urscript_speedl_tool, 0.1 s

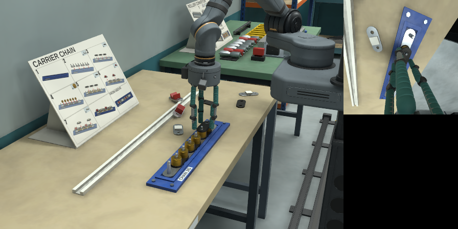R 99 567 1285, -1 100 0, 81 1 59, 50. Base. Camera 1471, 0 39 92, 100 0 0

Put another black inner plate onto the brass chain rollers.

speedl(in_tool([0.000, 0.000, 0.000, 0.00, 0.00, 0.00]), a=5)
rq_move(124)
set_base([0.000, 0.000, 0.00])
